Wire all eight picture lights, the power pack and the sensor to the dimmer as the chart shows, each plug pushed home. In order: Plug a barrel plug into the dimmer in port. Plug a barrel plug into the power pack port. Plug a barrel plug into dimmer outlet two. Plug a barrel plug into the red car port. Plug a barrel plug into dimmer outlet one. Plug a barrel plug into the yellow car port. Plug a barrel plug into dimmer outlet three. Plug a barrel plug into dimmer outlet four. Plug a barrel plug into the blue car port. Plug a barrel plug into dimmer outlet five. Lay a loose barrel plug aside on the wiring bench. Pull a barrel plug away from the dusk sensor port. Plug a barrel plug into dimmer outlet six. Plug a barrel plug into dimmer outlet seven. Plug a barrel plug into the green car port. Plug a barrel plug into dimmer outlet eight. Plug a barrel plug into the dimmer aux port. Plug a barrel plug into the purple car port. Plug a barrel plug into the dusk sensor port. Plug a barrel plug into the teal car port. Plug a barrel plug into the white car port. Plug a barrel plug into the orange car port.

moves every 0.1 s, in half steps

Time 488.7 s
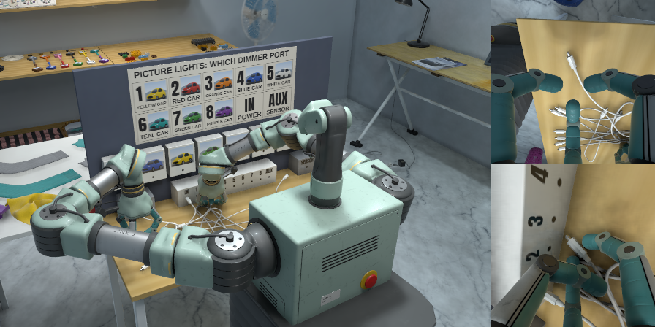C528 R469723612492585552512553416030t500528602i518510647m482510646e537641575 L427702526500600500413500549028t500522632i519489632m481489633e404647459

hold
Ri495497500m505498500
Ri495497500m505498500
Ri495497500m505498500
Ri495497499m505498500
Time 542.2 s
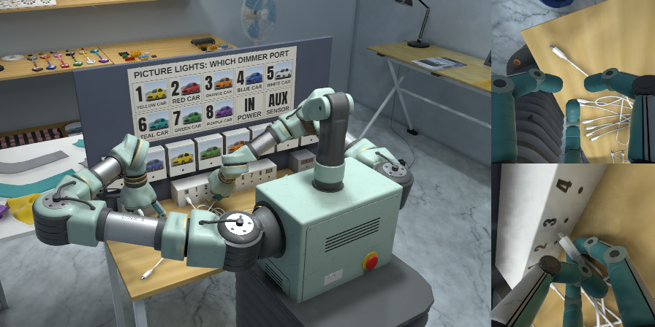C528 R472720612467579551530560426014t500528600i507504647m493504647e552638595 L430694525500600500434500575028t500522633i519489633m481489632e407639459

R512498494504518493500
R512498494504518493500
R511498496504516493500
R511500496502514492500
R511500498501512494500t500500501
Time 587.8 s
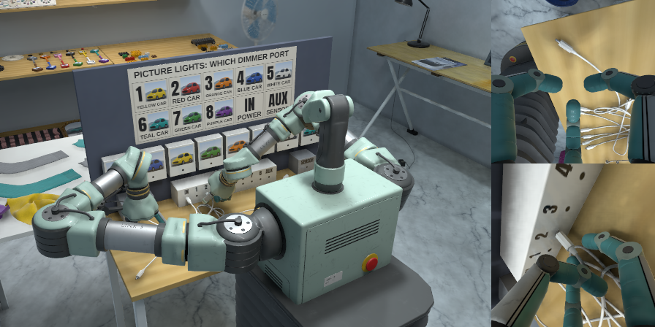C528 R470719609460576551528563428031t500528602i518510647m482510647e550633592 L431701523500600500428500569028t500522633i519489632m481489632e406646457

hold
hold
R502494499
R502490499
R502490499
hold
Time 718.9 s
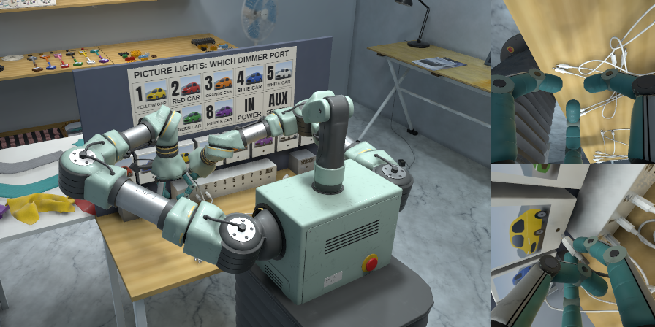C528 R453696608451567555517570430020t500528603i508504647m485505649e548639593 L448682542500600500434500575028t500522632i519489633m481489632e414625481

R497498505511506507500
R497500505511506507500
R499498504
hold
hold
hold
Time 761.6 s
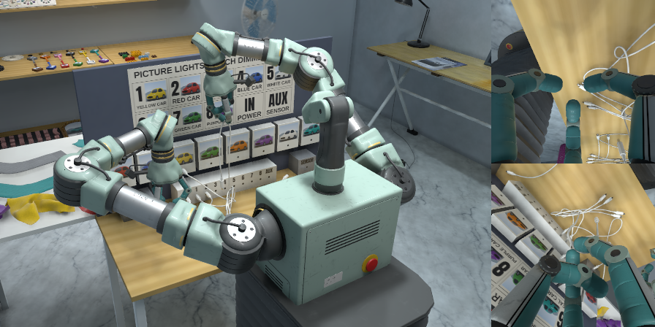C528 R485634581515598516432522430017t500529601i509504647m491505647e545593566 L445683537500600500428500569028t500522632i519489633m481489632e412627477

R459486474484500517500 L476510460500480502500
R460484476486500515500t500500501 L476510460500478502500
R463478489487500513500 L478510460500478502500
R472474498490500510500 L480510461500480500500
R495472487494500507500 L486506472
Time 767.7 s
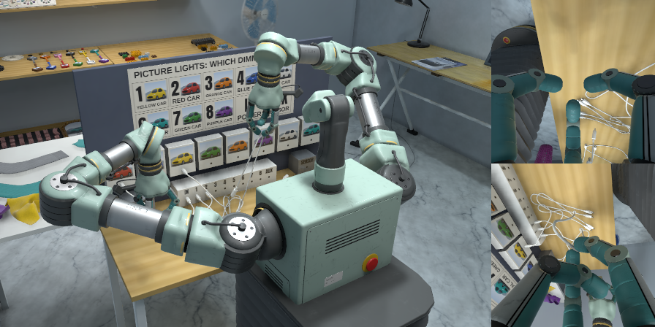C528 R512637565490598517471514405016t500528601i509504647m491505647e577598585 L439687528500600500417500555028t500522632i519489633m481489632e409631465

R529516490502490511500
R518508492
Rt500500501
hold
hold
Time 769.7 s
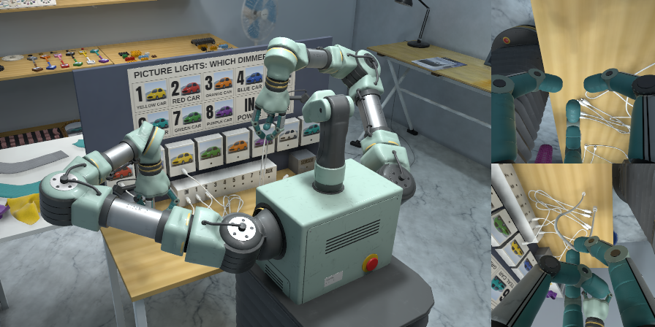C528 R514639564486598517474513404016t500529601i509504647m491505647e581601588 L439687528500600500417500555028t500522632i519489633m481489632e409631465

hold
hold
Rt500500501
hold
hold
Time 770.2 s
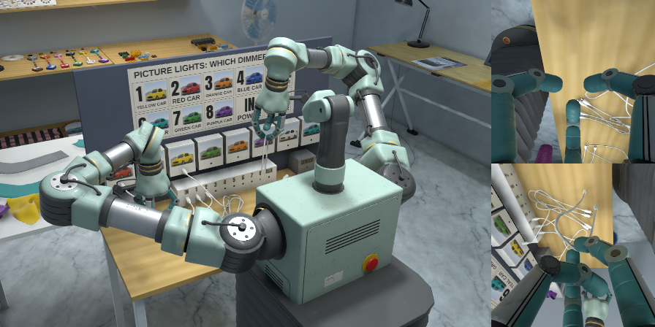C528 R514639564486598517474513404016t500528602i509504647m491505647e581601588 L439687528500600500417500555028t500522632i519489633m481489632e409631465

Rt500500499
hold
hold
hold
hold
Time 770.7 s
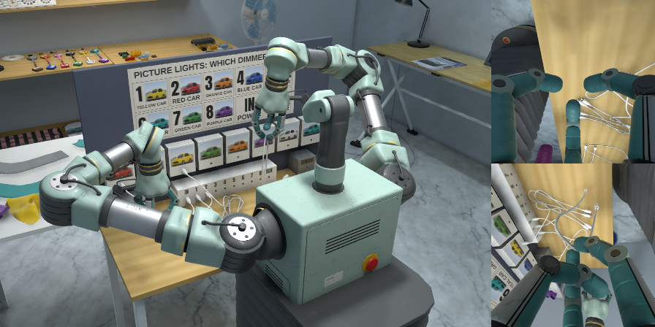C528 R514639564486598517474513404017t500529601i509504647m491505647e581601588 L439687528500600500417500555028t500522632i519489633m481489632e409631465

Rt500500501
hold
hold
hold
hold
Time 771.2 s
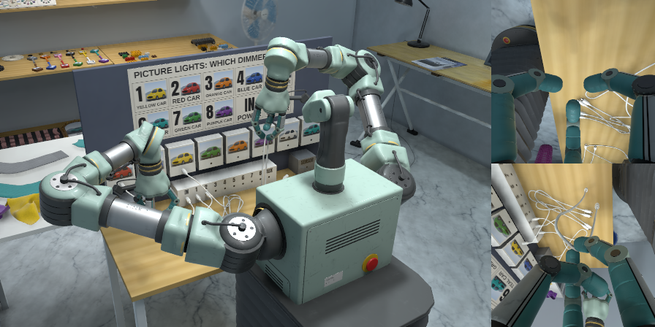C528 R514639564486598517474513404016t500529602i509504647m491505647e581601588 L439687528500600500417500555028t500522632i519489633m481489632e409631465

Rt500500499
hold
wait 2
R503500488
R503502476500498502500t500500501
R505506462499498504500
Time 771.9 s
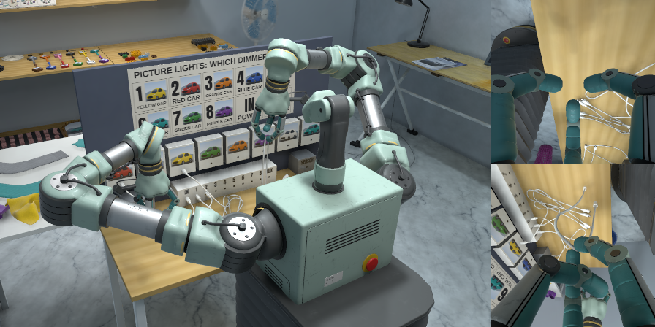C528 R514640562486598517474513404017t500529602i509504647m491505647e580601588 L439687528500600500417500555028t500522632i519489633m481489632e409631465

R506510454497498505500
R506518454497500505500
R509524461497500505500
R514532483499498504500t500500499
R519534506t500499498
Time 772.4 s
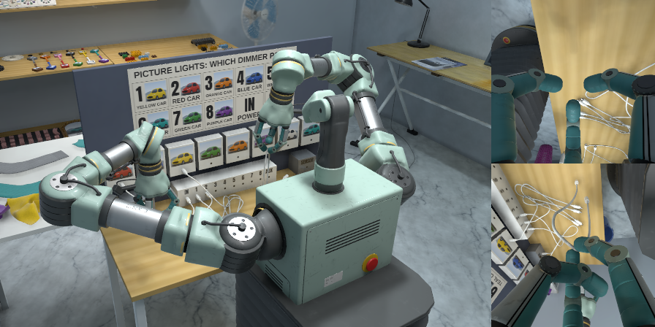C528 R516645554482597515475511404017t500529602i509504647m491505647e577604589 L439687527500600500417500555028t500522632i519489633m481489632e409631465

R523536524502496500500
R526534531502496499500
R525534533502496499500t500500501
R525532533502496499500
R523534532504496499500
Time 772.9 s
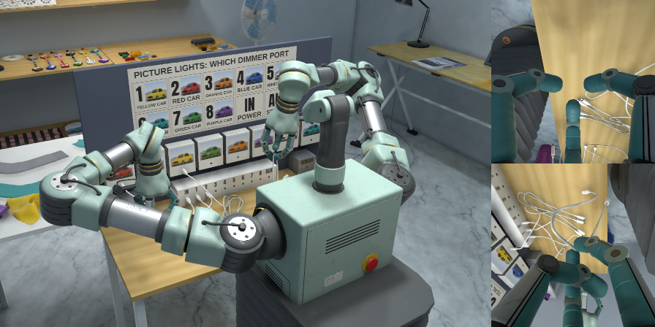C528 R521653561482597516478512403016t500528601i509504647m491505647e584611594 L439687528500600500417500555028t500522632i519489633m481489632e409631465

R523534532504494499500t500500501
R522536530
R520536529502494499500
R520538527502494499500t500500499
R520538527502492499500t500500498
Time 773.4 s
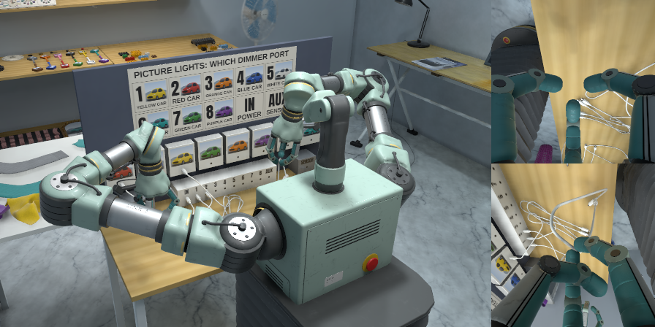C528 R525662569482597518482515403016t500528602i509504647m491505647e591617597 L439687528500600500417500555028t500522632i519489633m481489632e409631465

R518540527502492499500
R518540527501492496500
R514540528501492496500t500500501
R512540529503490497500
R505540530503490497500t500500502
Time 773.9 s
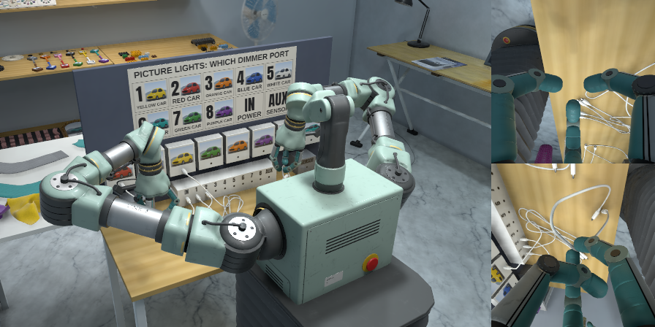C528 R528672575484597518490516402016t500528601i509504647m491505647e597624599 L439687528500600500417500555028t500522632i519489633m481489632e409631465

R501540529505490497500
R495536532503490497500
R492534533505490497500
R488532536505490497500t500500498
R488532536505492495500
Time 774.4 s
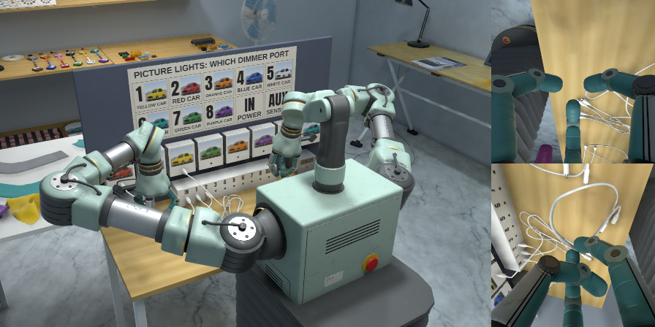C528 R526680583485597519498519402016t500528601i509504647m491504647e598629601 L439687528500600500417500555028t500522632i519489633m481489632e409631465

R487530538505492495500
R485528538505490497500
R485530538505490497500t500500501
R484532535505490497500
R486532536505492497500t500500501
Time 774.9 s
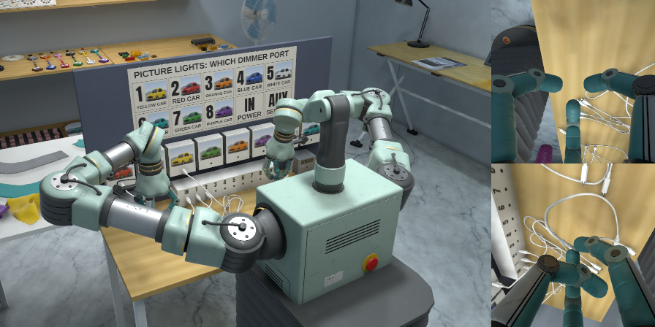C528 R522688592487597522506522403016t500528601i509504647m491504647e597633602 L439687528500600500417500555028t500522632i519489633m481489632e409631465

R486534534505492497500t500500501
R486534534507490497500
R486534532507490497500
R486534532506490499500t500500499
R487536530506492499500t500500498
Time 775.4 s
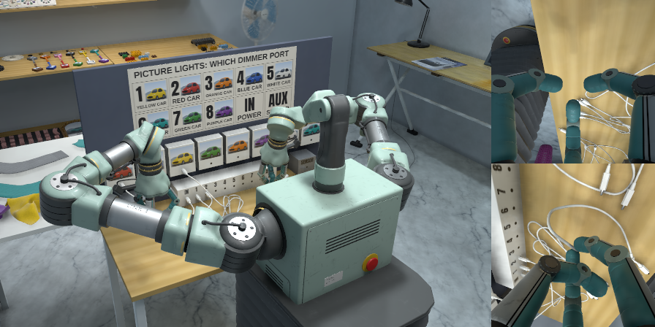C528 R518696600487596525513526404016t500528602i509504647m491504647e594637603 L439687528500600500417500555028t500522632i519489633m481489632e409631465

R486536532508492500500
R486536532509492498500
R487538530509492498500t500500501
R487538528509492498500
R488540526508492500500t500500502
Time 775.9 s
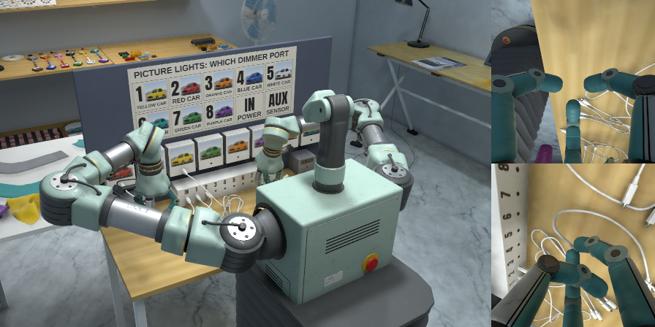C528 R515705607487595530520532407016t500528601i509504647m491504647e592642603 L439687528500600500417500555028t500522632i519489633m481489632e409631465

R488540526508494500500
R490540524509494498500
R491542522509496498500
R491544522509496496500t500500499
R491544521509496498500t500500498
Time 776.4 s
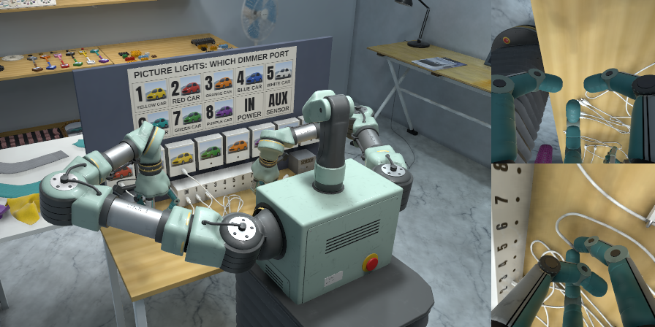C528 R512715613488593535524537410016t500528602i509504647m491504647e588648604 L439687528500600500417500555028t500522632i519489633m481489632e409631464

R494538517509496498500
R497530512507498497500
R499516506t500500501
R500506502
R500500500502500500500
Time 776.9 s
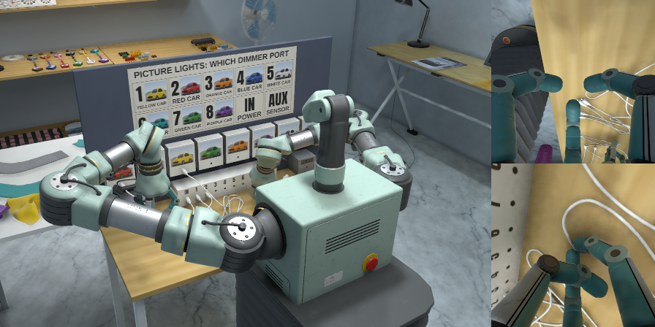C528 R511721615489592538526540412016t500528601i509504647m491504647e586651604 L439687528500600500417500555028t500522632i519489633m481489632e409631464

Rt500500501
R502498499
hold
Rt500500499i508506499m491506499
Rt500500498
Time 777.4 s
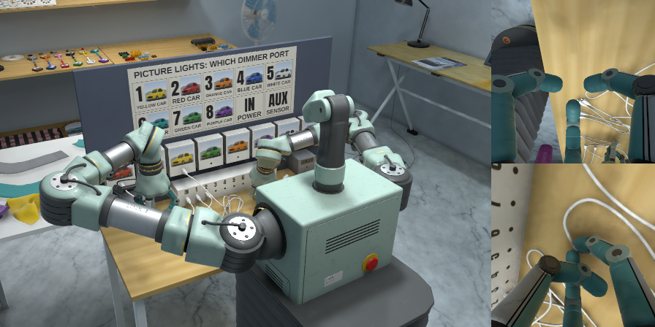C528 R511721615488591539526541412020t500528602i511506647m489506647e586651604 L439687528500600500417500555028t500522632i519489633m481489632e409631464

Ri508506500
Ri505503500
Rt500500501
hold
Rt500500502m499500500
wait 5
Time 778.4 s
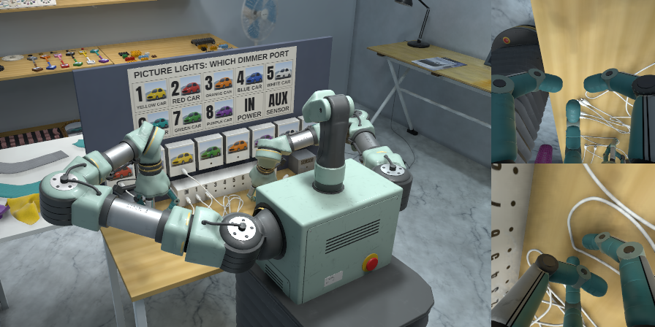C528 R511721615488591539526540412031t500528602i518511646m482510646e586651604 L439687528500600500417500555028t500522632i519489633m481489632e409631464

hold
R500498498
hold
hold
hold
R503474497501498502500
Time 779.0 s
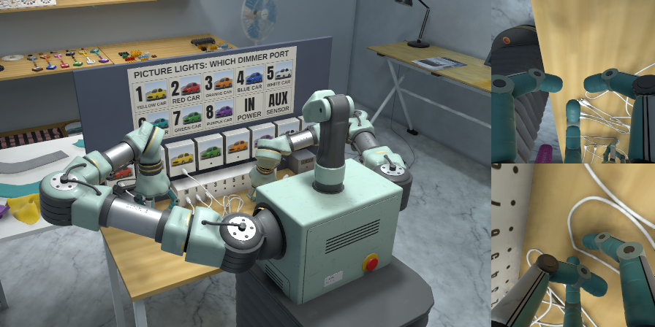C528 R511721615488591539526541412031t500528602i518511646m482510646e586651604 L439687528500600500417500555028t500522632i519489633m481489632e409631464

R503448495503496507500
R508416492505492513500
R511402486506488518500
R516392483505486522500
R517390481502486527500
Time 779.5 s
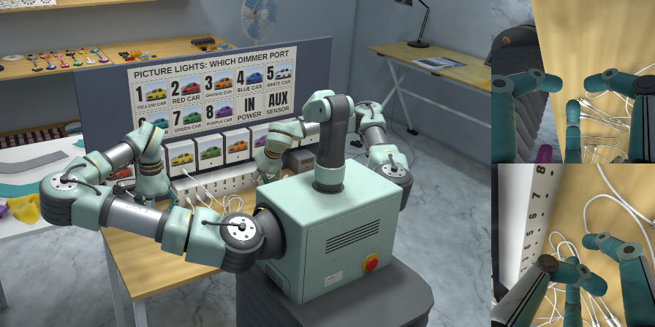C528 R512702613474588541527547416031t500528603i518511646m482510646e594644603 L439687528500600500417500555028t500522632i519489633m481489632e409631464

R516392483501484531500
R514400483498484534500
R514410483496484534500
R514420483492486535500e576504483
R514430485490488535500
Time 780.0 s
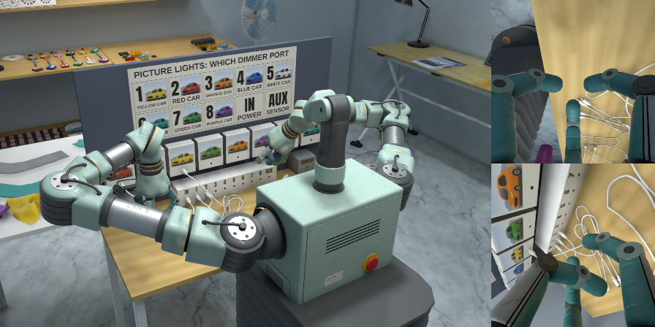C528 R515681609448579534524551417031t500528603i518511646m482510646e613642600 L439687528500600500417500555028t500522632i519489633m481489632e409631465

R512438484488488536500
R510446484488488534500
R510452484486488534500
R510458484486488534500
R510466484484488533500
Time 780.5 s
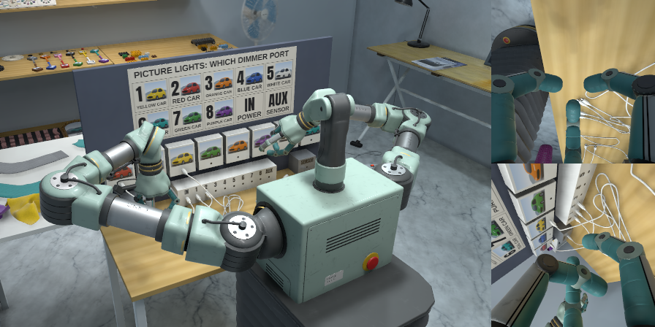C528 R516669605426565520518548414031t500528602i518511646m482510646e627646596 L439687528500600500417500555028t500522632i519489633m481489632e408631465

R509472486485490529500
R507478489486492524500
hold
R501494496496498507500
hold
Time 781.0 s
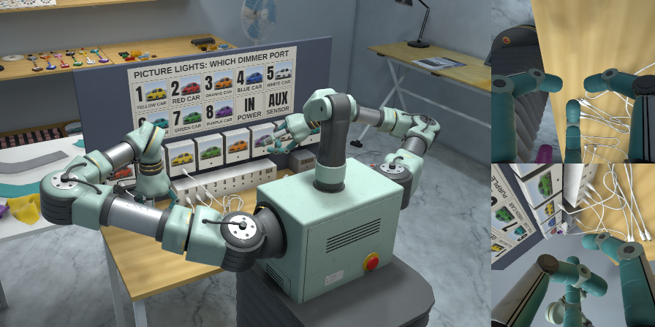C528 R517666604418555512516543411031t500528602i518511646m482510646e633651593 L439687528500600500417500555028t500522632i519489633m481489632e408631465

hold
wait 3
R501498496
R499498496
hold
hold
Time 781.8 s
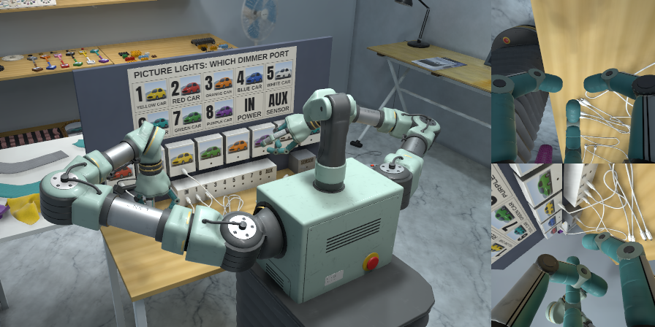C528 R517666604418555512516543411031t500528602i518511646m482510646e633651593 L439687528500600500417500555028t500522632i519489633m481489632e408631465

hold
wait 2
L519508496500490500500
L542518495500480500500
L568534497500470500500
L586542501500464500500
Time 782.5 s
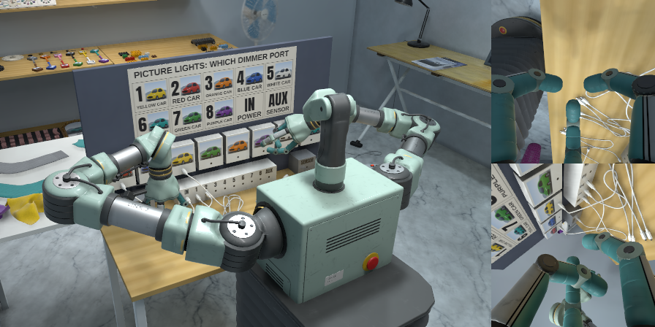C528 R517666603418555512516543411031t500528602i518511646m482510646e633651593 L447691528500600500410500544028t500522632i519489633m481489632e408632468

L597550506500460500500
L601554515500458500500
L598556527500458498500
L596558539502460499500
L592558546502464499500
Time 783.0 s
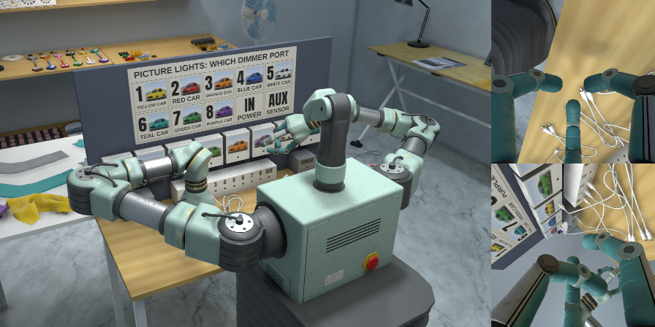C528 R517666604418555512516543411031t500528603i518511646m482510646e633651593 L469704534500600500401500514028t500522632i519489633m481489632e413641489

L587560549500468500500
L578572543500472500500
L568582534500476500500e544564574
L551582520502482499500
L535570510502488499500
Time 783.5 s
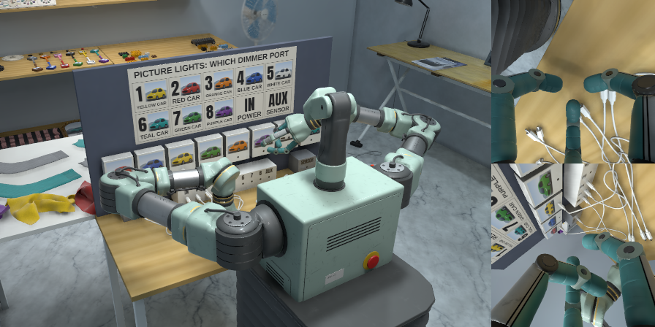C528 R517666604417555512516543411031t500528603i518511646m482510646e633650593 L485721542500600499400500495028t500522632i519489633m481489632e423654509

L518544500
L507520497
hold
hold
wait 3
L497496497
